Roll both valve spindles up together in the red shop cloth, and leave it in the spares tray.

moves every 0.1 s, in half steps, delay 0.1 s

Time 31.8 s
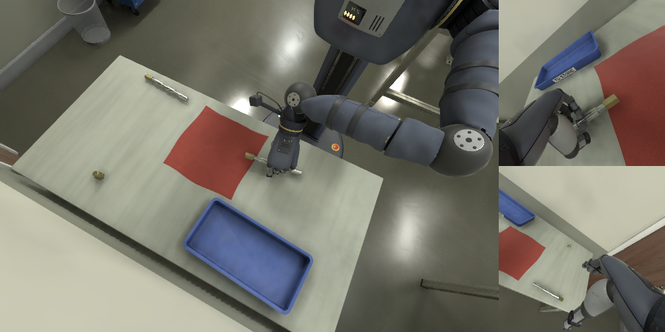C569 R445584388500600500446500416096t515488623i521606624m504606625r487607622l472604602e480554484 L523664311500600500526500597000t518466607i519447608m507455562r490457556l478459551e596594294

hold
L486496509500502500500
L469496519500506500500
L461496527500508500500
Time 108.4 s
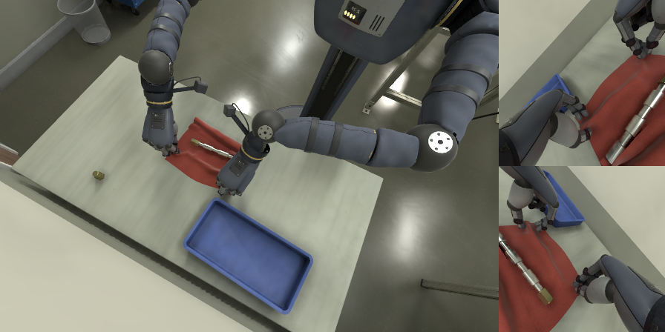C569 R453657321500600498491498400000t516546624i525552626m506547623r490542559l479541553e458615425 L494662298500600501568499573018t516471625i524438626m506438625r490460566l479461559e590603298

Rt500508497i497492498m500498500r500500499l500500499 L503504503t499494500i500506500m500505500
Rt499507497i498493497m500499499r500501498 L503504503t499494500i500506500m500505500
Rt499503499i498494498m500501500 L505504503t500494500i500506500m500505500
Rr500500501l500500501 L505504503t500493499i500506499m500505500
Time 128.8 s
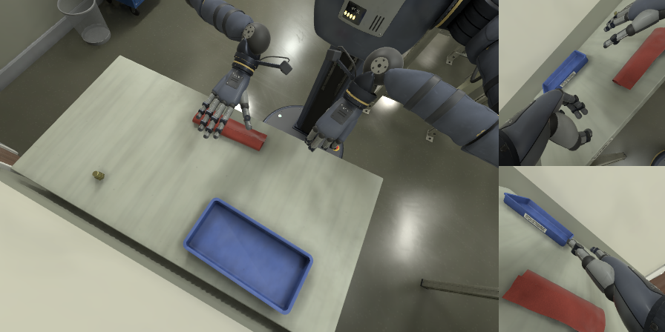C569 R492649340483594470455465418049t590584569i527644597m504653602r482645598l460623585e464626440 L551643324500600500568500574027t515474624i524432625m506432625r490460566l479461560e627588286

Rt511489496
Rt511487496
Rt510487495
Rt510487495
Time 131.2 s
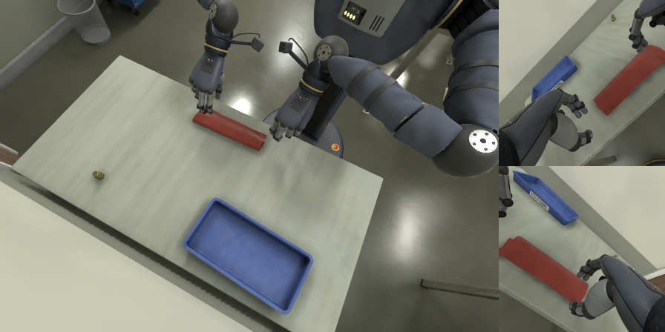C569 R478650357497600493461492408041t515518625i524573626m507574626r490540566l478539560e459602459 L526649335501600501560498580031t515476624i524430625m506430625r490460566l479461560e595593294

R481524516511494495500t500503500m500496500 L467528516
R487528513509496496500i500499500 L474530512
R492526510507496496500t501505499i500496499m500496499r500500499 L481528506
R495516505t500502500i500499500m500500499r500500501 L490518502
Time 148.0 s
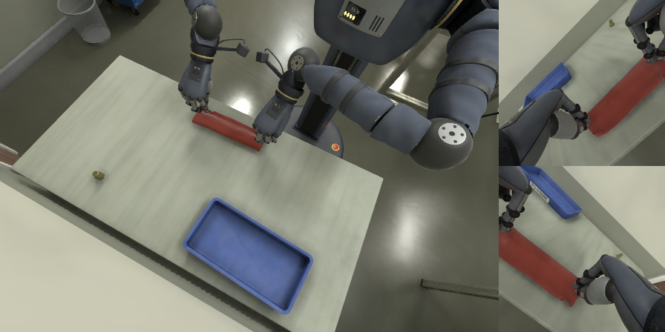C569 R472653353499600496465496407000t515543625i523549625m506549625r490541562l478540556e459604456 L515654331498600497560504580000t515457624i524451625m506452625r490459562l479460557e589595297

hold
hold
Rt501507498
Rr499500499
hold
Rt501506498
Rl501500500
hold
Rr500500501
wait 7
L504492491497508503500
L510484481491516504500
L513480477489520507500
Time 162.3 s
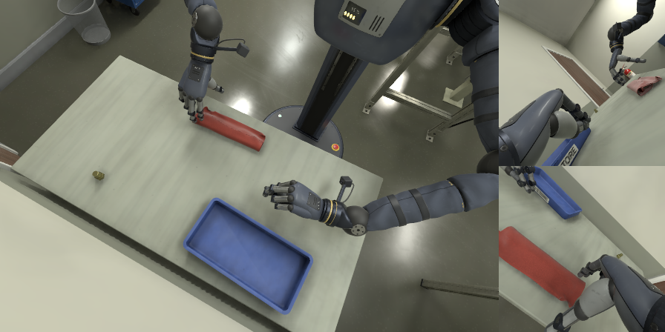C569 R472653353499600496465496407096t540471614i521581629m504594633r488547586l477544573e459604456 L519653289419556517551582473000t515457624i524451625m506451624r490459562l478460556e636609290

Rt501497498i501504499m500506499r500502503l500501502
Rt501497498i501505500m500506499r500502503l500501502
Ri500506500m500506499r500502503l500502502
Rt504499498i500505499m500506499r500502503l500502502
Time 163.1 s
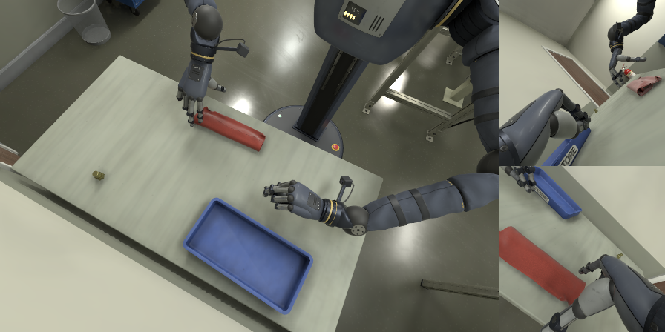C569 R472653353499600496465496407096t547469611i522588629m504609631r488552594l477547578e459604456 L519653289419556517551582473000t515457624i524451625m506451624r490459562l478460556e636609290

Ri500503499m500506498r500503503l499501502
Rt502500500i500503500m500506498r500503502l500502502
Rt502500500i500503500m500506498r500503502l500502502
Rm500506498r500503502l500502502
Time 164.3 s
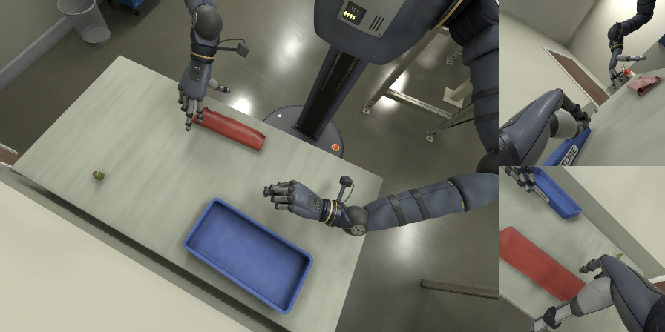C569 R472653353499600496465496407096t562470605i522589628m504630623r488564603l477555586e459604456 L519653289419556517551582473000t515457624i524451625m506451624r490459562l478460556e636609290

Rt503500499m500504498r499504502l500503502
Rt503500499r500504502l500503502 Lt501494498
Rt504499497i500502499m500502498r500504502l500503502
Rt504496495i500502499m500502498r500504502l500503502
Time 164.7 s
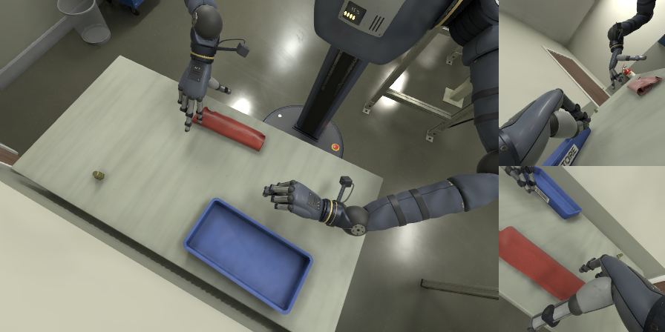C569 R472653353499600496465496407096t565475607i523592628m504634620r488569605l477559589e459604456 L519653289419556517551582473000t515457625i523451625m506451625r490459562l478460556e636609290

Rr500504501l500503502
Rt504499496i500505499m500502498r500504501l500503501
Rt505499496i500506499r500504501l500503501
Ri500505499m500503498r500504501l500503501
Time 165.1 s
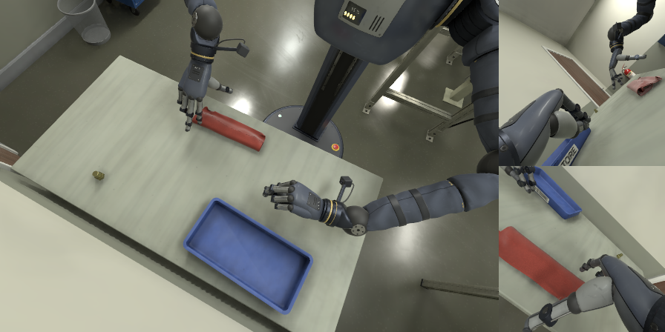C569 R472653353499600496465496407096t571471601i523596627m504631622r488574607l477562591e459604456 L519653289419556517551582473000t515457625i523451625m506451624r490459562l478460556e636609290

Rt508509500i501507498l500502501
Rt520543499i501516494m500505496r499506503l499503502
Rt518585489i503532482m500515488r498527509l497515508
Rt489608477i503536474m500517485r497549502l492532508
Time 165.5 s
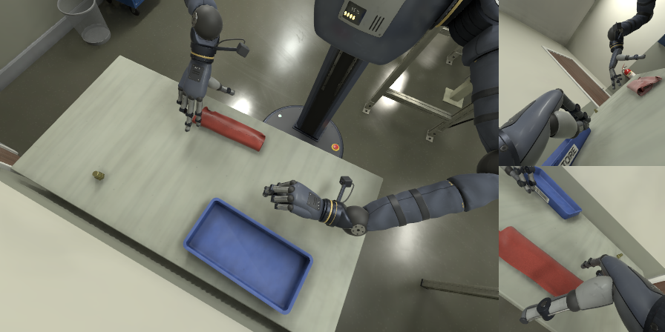C569 R472653353499600496465496407096t589498600i524611622m504634621r487581610l476567593e459604456 L519653289419556517551582473000t515457625i523451625m506451624r490459562l478460556e636609290

Rt464589476m500516484r496552491l487543499
Rt462549486r497534485l488537488
Ri500504495
Rt490505500i500502498m500504495r499508492l497509493
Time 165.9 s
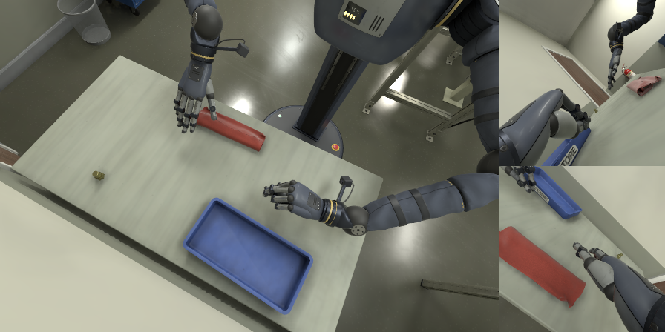C569 R472653353499600496465496407029t562601574i526642598m504649608r483639604l463615592e459604456 L519653289419556517551582473000t515457625i523451625m506451624r490459562l478460556e636609290

Rt495502500m500504495l499504496
Rl499503497
Rl499503497
Rt511495499m500502498l500501499
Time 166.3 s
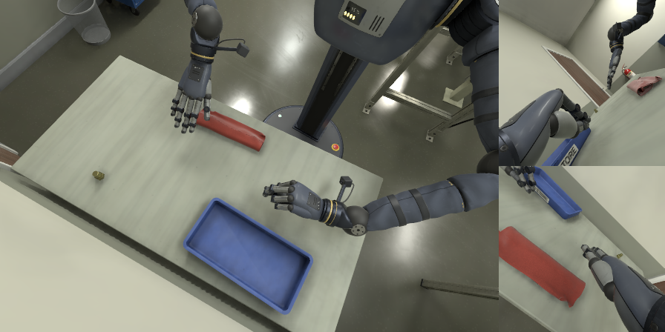C569 R472653353499600496465496407028t555604574i526644597m504650607r482645598l461622586e459604456 L519653289419556517551582473000t515457625i523451625m506451624r490459562l478460556e636609290

Rl500501500
Rt511495499
Rt511494499m500502498
Rt511494498l500501498
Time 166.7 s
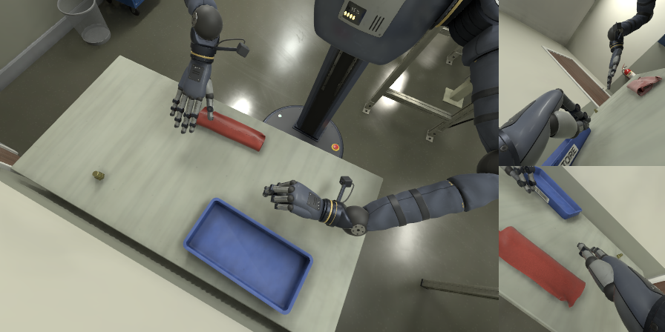C569 R472653353499600496465496407034t567599573i526644597m504651605r482645598l460623585e459604456 L519653289419556517551582473000t515457625i523451625m506451624r490459562l478460556e636609290

Rt511494498m500502498
Rt511493498l500501499
Rt510493498m500502498l500499501
Rt510493498m500502498
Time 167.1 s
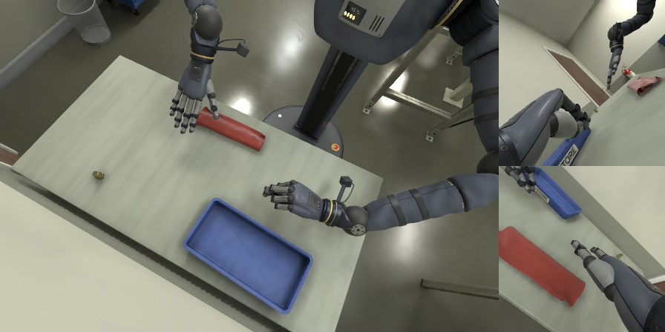C569 R472653353499600496465496407043t581590571i526644597m504653603r482645598l460624583e459604456 L519653289419556517551582473000t515457625i523451625m506451624r490459562l478460556e636609290

Rt509492497m500502498l499500500
Rt509492497l499500500
Rt508492497m500502498
Rt508491498l501500500
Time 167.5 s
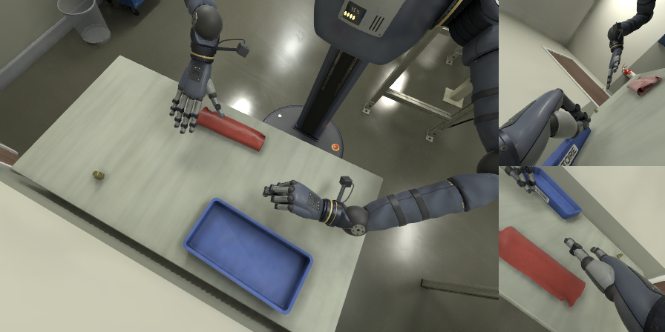C569 R472653353499600496465496407053t593581568i526644597m504655601r482645598l460623585e459604456 L519653289419556517551582473000t515457625i523451625m506451624r490459562l478460556e636609290

Rt508490497l501500500
Rt508490497
Rt508490497m500499501
Rt507490497
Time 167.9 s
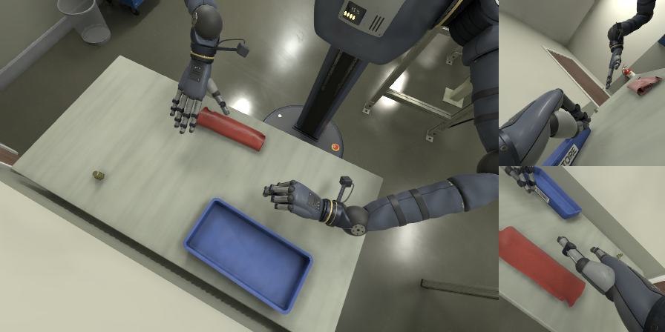C569 R472653353499600496465496407066t603569564i526644597m504656599r482645598l460623585e459604456 L519653289419556517551582473000t515457625i523451625m506451624r490459562l478460556e636609290

Rt507490496m500499501
Rt507489495m500498502
Rt506489495
Rt506490494
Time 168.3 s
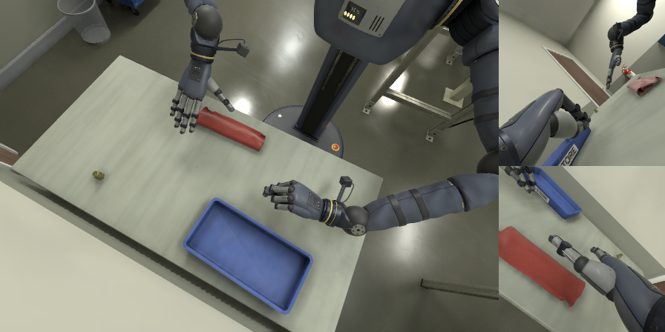C569 R472653353499600496465496407077t612556559i526644597m504654601r482645598l461623585e459604456 L519653289419556517551582473000t515457625i523451625m506451624r490459562l478460556e636609290

Rt505489494
Rt505489494
Rt504489495
Rt503489495
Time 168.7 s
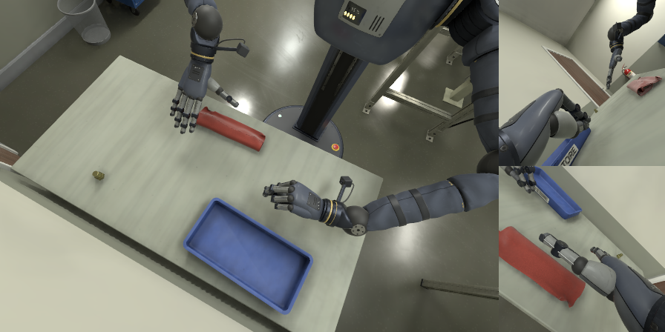C569 R472653353499600496465496407090t618543552i526644597m504653602r482645598l461623585e459604456 L519653289419556517551582473000t515457625i523451625m506451624r490459562l478460556e636609290

Rt503489495
Rt503488495
Rt502488494
Rt502488494
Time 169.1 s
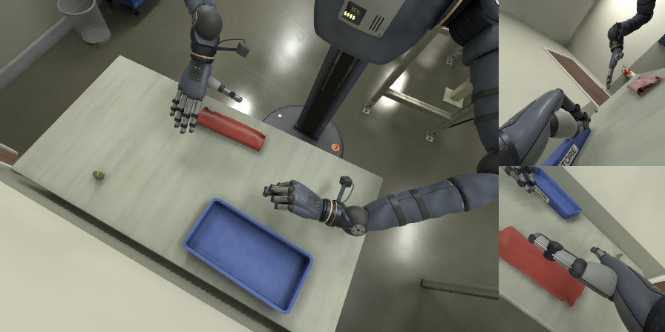C569 R472653353499600496465496407096t622529546i526644597m504653602r482645598l461623585e459604456 L519653289419556517551582473000t515457625i523451625m506451624r490459562l478460556e636609290

Rt501488494
Rt501488494
Rt500489494
Rt500490495
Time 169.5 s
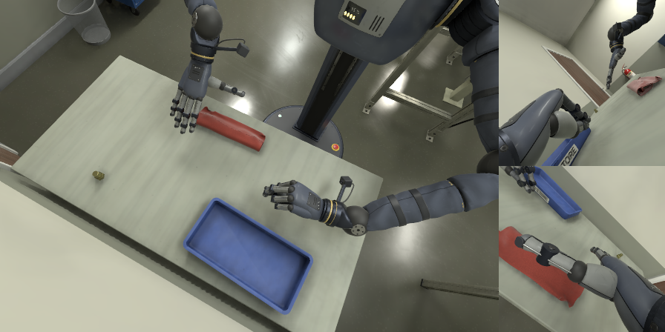C569 R472653353499600496465496407096t624514538i526644597m504653602r482645598l461623585e459604456 L519653289419556517551582473000t515457625i523451625m506451624r490459562l478460556e636609290

Rt500494497
hold
R504502499496500501500t499489494
R520510498489502505500
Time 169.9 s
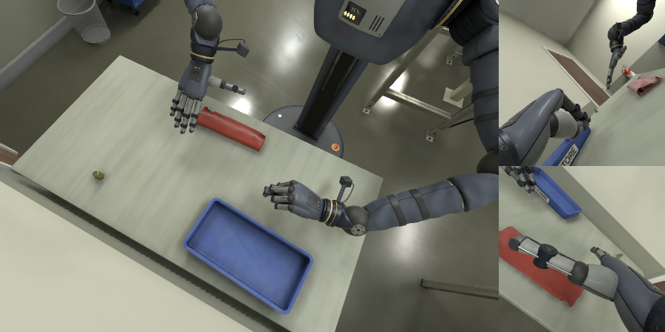C569 R472653353499600495465495407096t623508535i526644597m504653602r482645598l461623585e459604456 L519653289419556517551582473000t515457625i523451625m506451624r490459562l478460556e636609290

R536520494479504509500
R549528491472506512500e511530506
R555532490468506513500
R557536487466506514500
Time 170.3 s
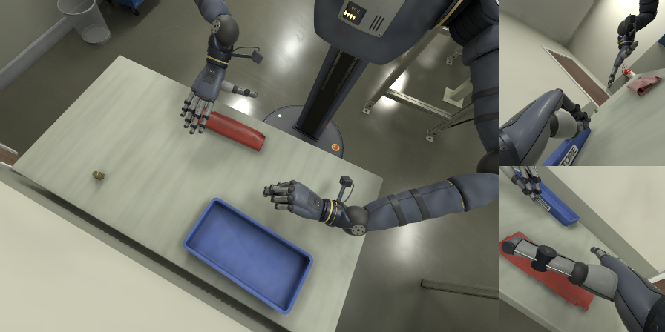C569 R482659351490597476462474411096t623506534i526643597m504653602r482645598l461623585e462611458 L519652289419556517551582473000t515457625i523451625m506451624r490459562l478460556e635608290

R554542486465506516500
R552544484465506516500t499496498
R550542485469504515500
R542540487473504516500
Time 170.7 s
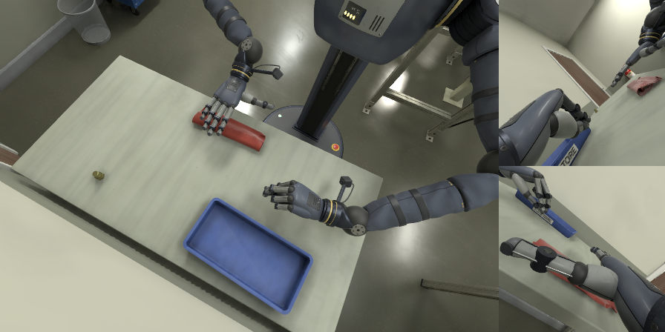C569 R493668347479586454463449422096t622502532i526643597m504653602r482645598l461623585e472630459 L519653289419556517551582473000t515457625i523451625m506451624r490459562l478460556e635608290

R532534489476504513500
R519520494485502507500
Lt501493498
hold
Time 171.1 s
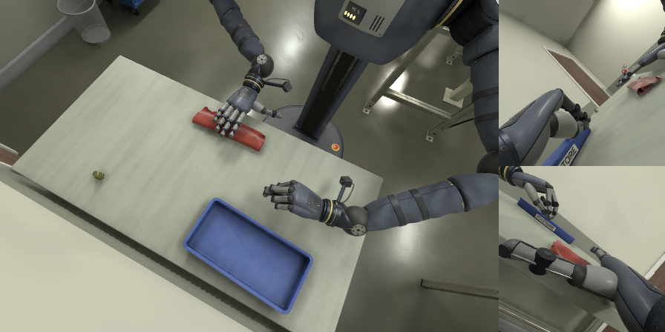C569 R497672345473579445465438430096t622502532i526643597m504653602r482645598l461623585e480638459 L519652289419556517551582473000t515457625i523451625m506451624r490459562l478460556e635608290

hold
Lt501494498
hold
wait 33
R503510503497500503500
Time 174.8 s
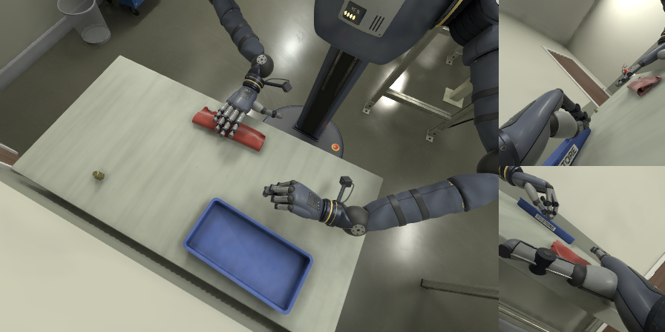C569 R497672345473579445465438430096t622502532i526643597m504653602r482645598l461623585e480638459 L519653289419556517551582473000t515457625i524451625m506451624r490459562l478460556e635608290

R508520508493500504500
R510522508493500504500
R506520507e505504503
R503516503
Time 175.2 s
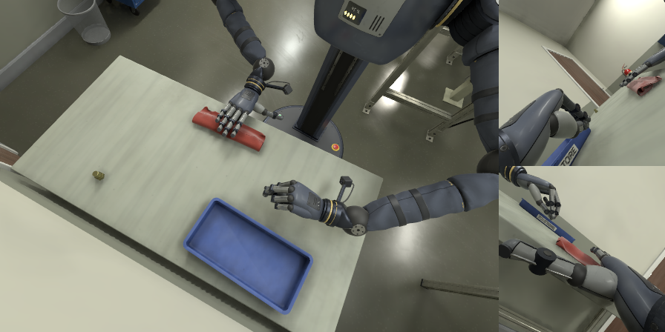C569 R499676347471576441467435432096t622502532i526643597m504653602r482645598l461623585e482639461 L519652289419556517551582473000t515457625i524451625m506451624r490459562l478460556e635608290

R498514500
R500510498
R500506500
hold
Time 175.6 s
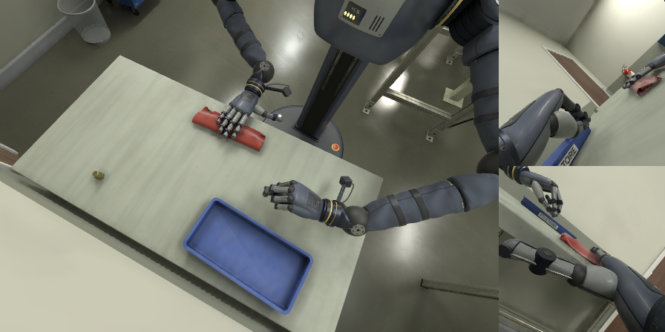C569 R498679346471575441467434432096t622502532i526643597m504653602r482645598l460623585e483640461 L519653289419556517551582473000t515457625i524451625m506451624r490459562l478460556e635608290

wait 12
Lt500494498
hold
hold
hold
R502502502 Lm500502499
R503504505
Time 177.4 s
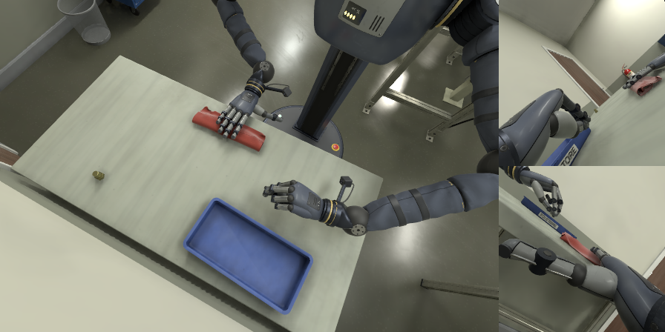C569 R499679347471576441467434432096t622502532i526643597m504653602r482645598l460624584e483640461 L519653289419556517551582473000t515457624i524450625m506451625r490459562l478460556e635608290

R504504507
R504502509
R507502511
R507502513
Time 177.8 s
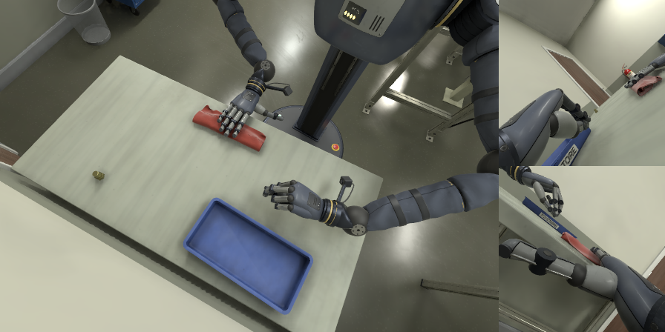C569 R500679349471576441467435432096t622502532i526644597m504653602r482645598l460624583e483639462 L519653289419556517551582473000t515457625i524450625m506451625r490459562l478460556e635608290

R507500515
R508498519
R508498519
R508500519
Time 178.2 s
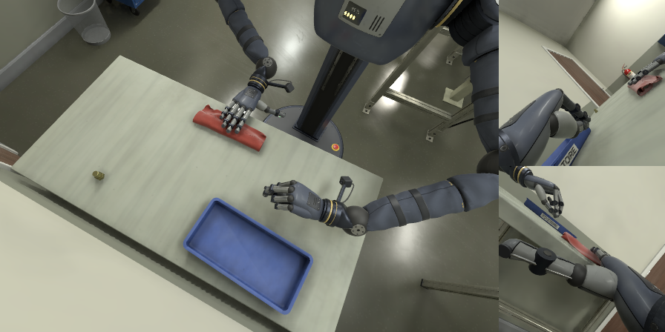C569 R501679352471576441466435432096t622502532i526644597m504653602r482645597l461623585e483638465 L519653289419556517551582473000t515457625i524450625m506451625r490459562l478460556e635608290

R511500520
R511498520
R508498519
R508500517
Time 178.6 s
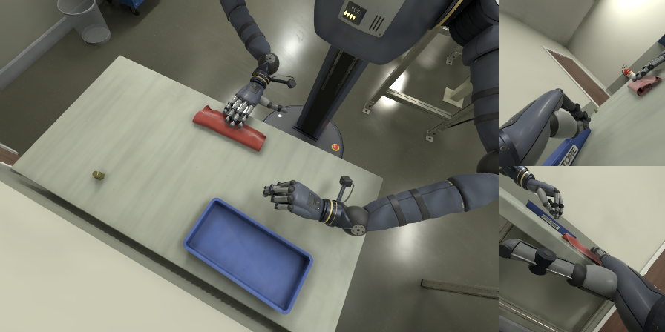C569 R503679357471576441466435432096t622502532i526644597m504653602r482645597l461623585e484637468 L519653289419556517551582473000t515457625i524450625m506451625r490459562l478460556e635608290

R504500509
R503500503
hold
R500500500
hold
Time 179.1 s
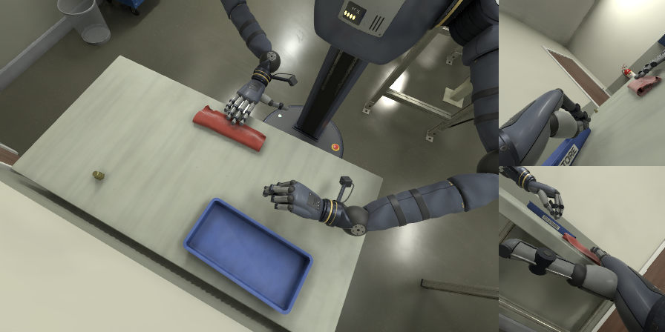C569 R504679358471576441466435432096t622502532i526644597m504653602r482645597l461623585e484636468 L519653289419556517551582473000t515457625i524450625m506451625r490459562l478460556e635608290

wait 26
R496490491
R492482481502500498500
R487484470
R484492465
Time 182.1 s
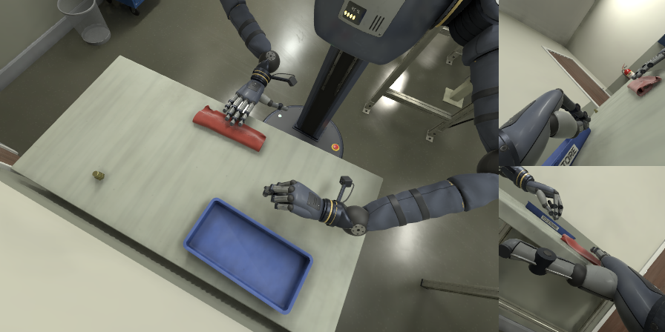C569 R503677355472576442466435432096t622502532i526644597m504653602r482645597l461623585e483637466 L519652289419556517551582473000t515457625i524450625m506451625r490459562l478460556e635608290

R484500465e492510473
R485502470
R490510482
R496514493
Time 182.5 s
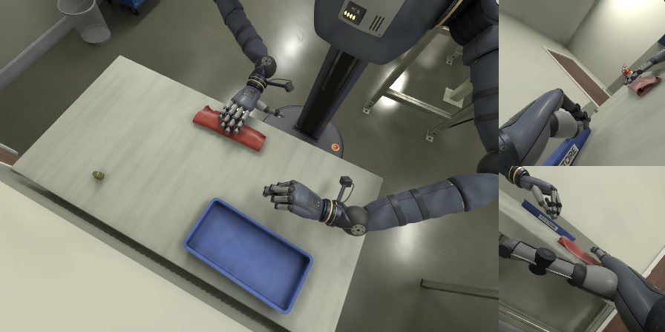C569 R499677348472576442466435432096t622502532i526644597m504653602r482645597l461623585e482639462 L519653289419556516551582473000t515457625i524450625m506451625r490459562l478460556e636608290

R500514498
R500512500
R500508500502500500500
hold
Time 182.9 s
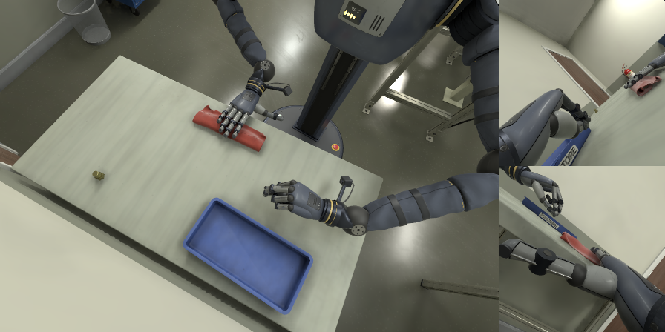C569 R499679348471576442466435432096t622502532i526644597m504653602r482645597l460625583e483640461 L519652289419556517551582473000t515457625i524450625m506451625r490459562l478460556e635608290

hold
hold
hold
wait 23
R503504503
